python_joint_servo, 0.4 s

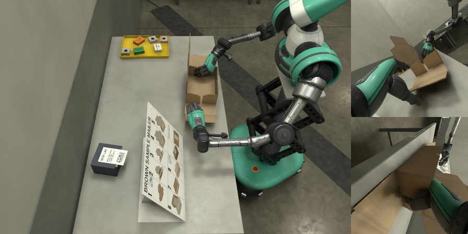R joints 8 40 -23 119 45 -46 -77, 491 -132 27, 79 -6 -62, 0 100 -10, 0, tips 16 42 123, 20 54 126, 5 50 125, -13 46 121, -27 49 109. L joints 38 42 -22 64 125 -85 -89, 518 234 82, 9 -67 -74, -10 73 -67, 95, tips 15 9 124, 21 -101 126, 4 -102 125, -13 -103 122, -28 -101 104. Torso joints 292. Base. Camera 618 1160 1208, 0 -63 -77, -100 0 0
right.servo_j([0.141, 0.703, -0.402, 2.083, 0.792, -0.795, -1.339])
right.gripper.move(0.000)
right.move_thumb(0.016, 0.042, 0.123)
right.move_index(0.020, 0.054, 0.126)
right.move_middle(0.005, 0.050, 0.125)
right.move_ring(-0.013, 0.046, 0.121)
right.move_little(-0.027, 0.049, 0.109)
left.servo_j([0.655, 0.724, -0.377, 1.115, 2.181, -1.481, -1.556])
left.gripper.move(0.095)
left.move_thumb(0.015, 0.009, 0.124)
left.move_index(0.021, -0.101, 0.126)
left.move_middle(0.004, -0.102, 0.125)
left.move_ring(-0.013, -0.103, 0.122)
left.move_little(-0.028, -0.101, 0.104)
torso.move(0.292)
base.move(0.000, 0.000, 0.000)

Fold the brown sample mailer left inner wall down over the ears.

right.servo_j([0.134, 0.705, -0.407, 2.065, 0.807, -0.773, -1.359])
right.move_thumb(0.021, 0.079, 0.100)
right.move_index(0.019, 0.030, 0.113)
right.move_middle(0.005, 0.038, 0.118)
right.move_ring(-0.012, 0.043, 0.119)
left.servo_j([0.667, 0.717, -0.385, 1.104, 2.170, -1.479, -1.558])
left.move_index(0.021, -0.102, 0.126)
left.move_ring(-0.013, -0.103, 0.121)
left.move_little(-0.027, -0.101, 0.104)
